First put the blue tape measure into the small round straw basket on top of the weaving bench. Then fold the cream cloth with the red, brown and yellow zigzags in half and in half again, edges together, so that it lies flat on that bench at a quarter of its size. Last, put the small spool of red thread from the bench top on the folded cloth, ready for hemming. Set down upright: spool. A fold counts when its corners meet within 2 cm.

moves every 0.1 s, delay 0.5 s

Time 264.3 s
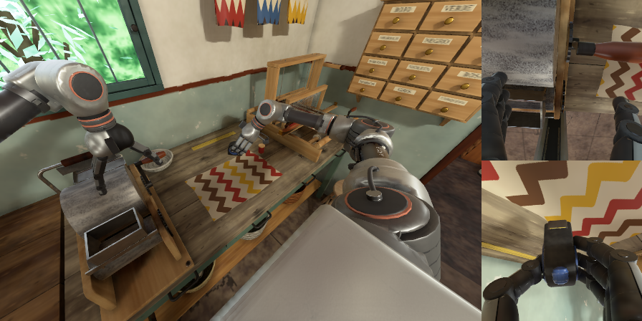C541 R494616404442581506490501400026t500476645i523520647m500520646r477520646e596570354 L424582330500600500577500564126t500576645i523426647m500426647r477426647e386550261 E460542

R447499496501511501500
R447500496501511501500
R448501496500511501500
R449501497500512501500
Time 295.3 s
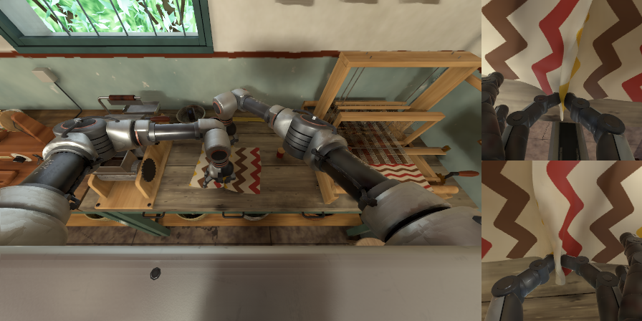C556 R485656379498600500400498501001t500486643i523579645m500504643r477579644e545581323 L484653327499600500600501500000t500510645i523422645m500493647r477422645e403580320 E500556

R501501500
R505502500
R509504499
R513504499
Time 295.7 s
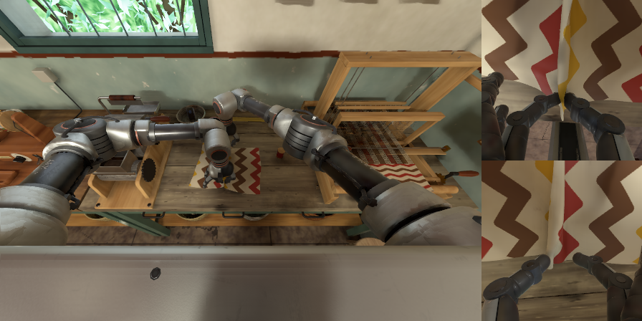C556 R485656379498600500400498501032t500475645i523598633m500524646r477598632e545581323 L484653327499600500600501500000t500510645i523422645m500493647r477422645e403580320 E500556

R515503498
R522502497
R529501497
R534501496
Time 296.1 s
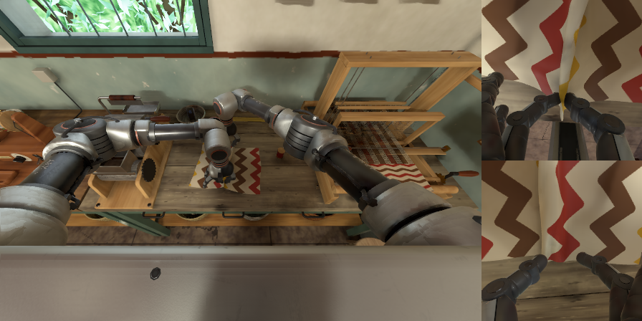C556 R486656379498600500400498501036t500473645i523602629m500526646r477602629e546581323 L484653327499600500600501500000t500510645i523422645m500493647r477422645e403580320 E500556

R534503495
R528507496
R521512496
R515514496500499500500
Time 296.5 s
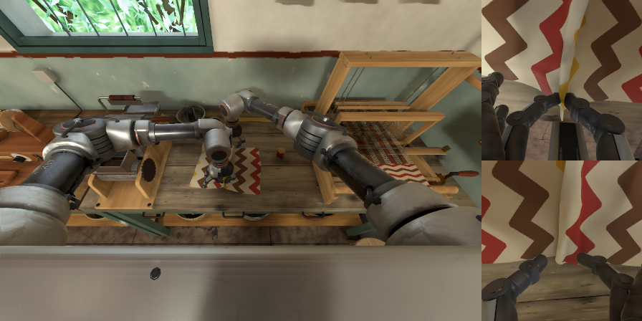C556 R493658379498600501400498501036t500473645i523602629m500526646r477602629e556583324 L484653327499600500600501500000t500510645i523422645m500493647r477422645e403580320 E500556

R512514497
R507508498
hold
hold
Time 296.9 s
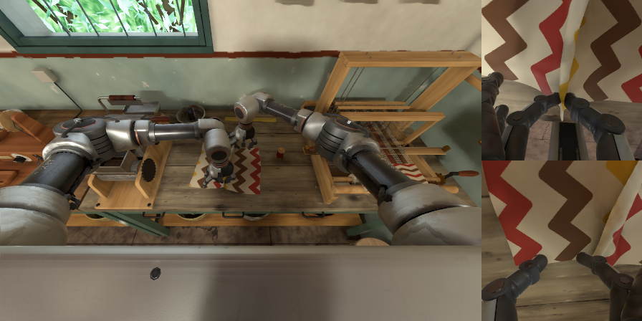C556 R507659377497600501400497501036t500473645i523602629m500526646r477602629e571586324 L484653327499600500600501500000t500510645i523422645m500493647r477422645e403580320 E500556

hold
hold
R500502500
R500503500
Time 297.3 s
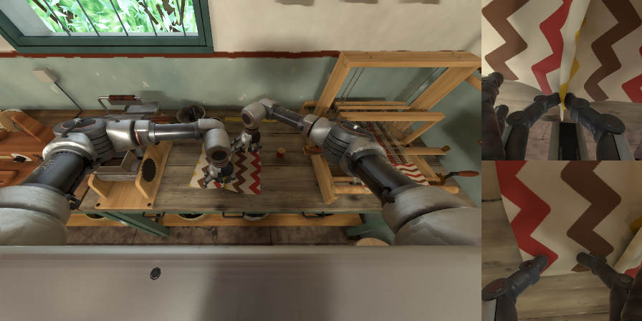C556 R513664375497600501400497500036t500473645i523602629m500526646r477602629e576588322 L484653327499600500600501500000t500510645i523422645m500493647r477422645e403580320 E500556

R500503500
R501503500500501500500
R505503497500503500500
R510503494500506500500
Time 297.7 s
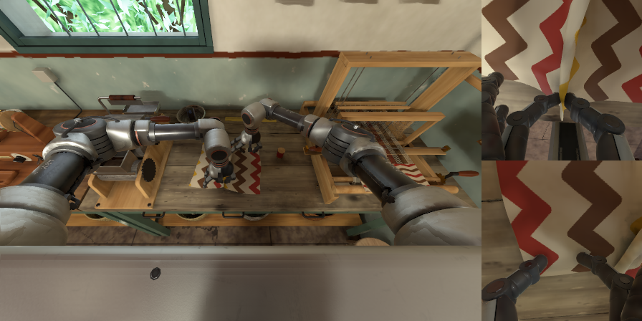C556 R513664375497600501400497500036t500473645i523602629m500526646r477602629e576588322 L484653327499600500600501500000t500510645i523422645m500493647r477422645e403580320 E500556

R515503490500509500500
R518503487499511500500t500498501
R519503486499512501500t500497501
R519503485500512501500t500496501
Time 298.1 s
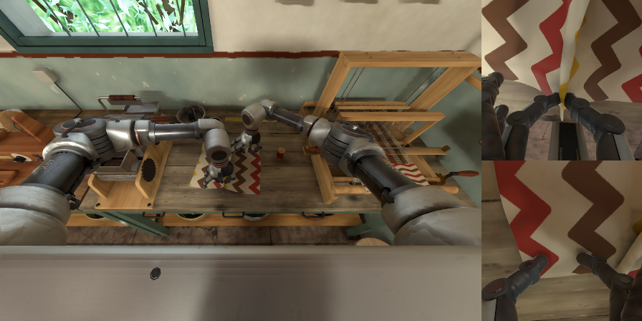C556 R513665375497600501400497501035t500473645i523602629m500526646r477602629e576589322 L484653327499600500600501500000t500510645i523422645m500493647r477422645e403580320 E500556

R519503483500512500500
R518503482499512500500t500495502
R515503483499511500500t500494502
R512503485499510500500
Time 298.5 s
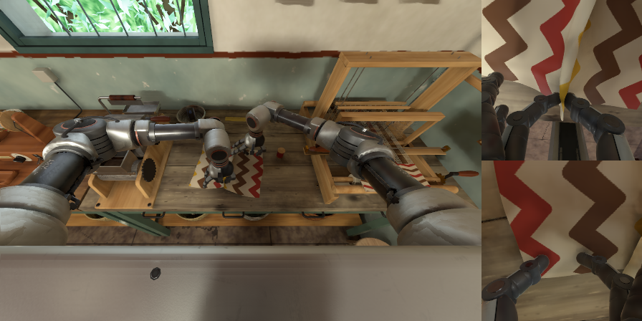C556 R518666371498600501401498513034t500475644i523602629m500526646r477602629e583590321 L484653327499600500600501500000t500510645i523422645m500493647r477422645e403580320 E500556

R508503491t500494502
hold
hold
Rt500495501
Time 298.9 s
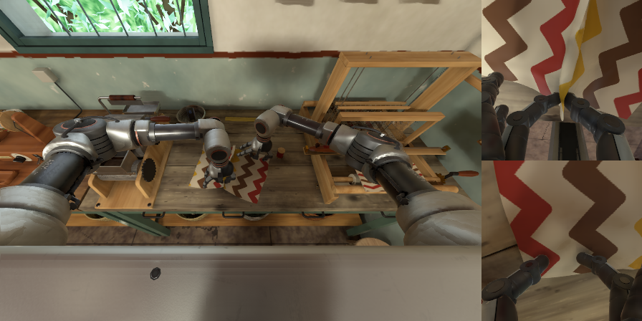C556 R526666365498600502405497531034t500475644i523602629m500526646r477602629e594591317 L484653327499600500600501500000t500510645i523422645m500493647r477422645e403580320 E500556

Rt500495501
hold
R504504499t500495501
R509503499
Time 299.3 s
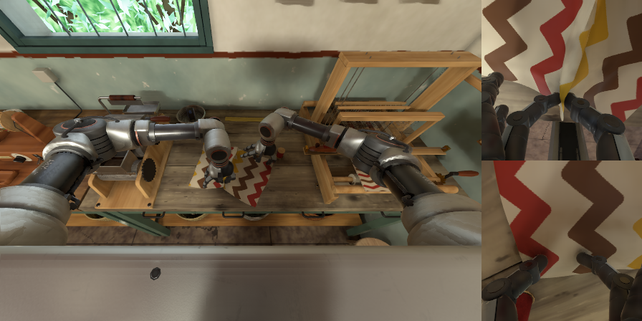C556 R529665361498600502408498539036t500473645i523602629m500526646r477602629e598592315 L484653327499600500600501500000t500510645i523422645m500493647r477422645e403580320 E500556

R513503498
R513503498
R511503498t500496501
hold
hold
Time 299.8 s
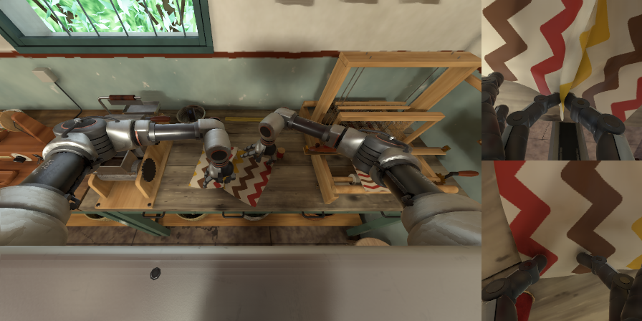C556 R529665361498600501408498539036t500472645i523602629m500526646r477602629e599592315 L484653327499600500600501500000t500510645i523422645m500493647r477422645e403580320 E500556

Rt500497501
hold
hold
R497494502t500501500m500498500
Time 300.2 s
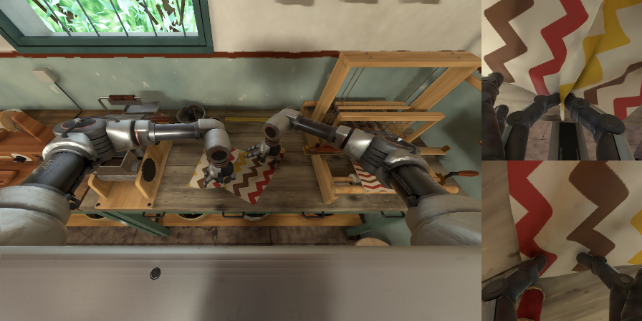C556 R534665360498600501408498539037t500471645i523602629m500526646r477602629e603591314 L484653327499600500600501500000t500510645i523422645m500493647r477422645e403580320 E500556

R493488504t500505500m500493500
R483489507500499499500m500490500
R474493510t500506499m500496500
R467495513500499499500t500506499m500495500
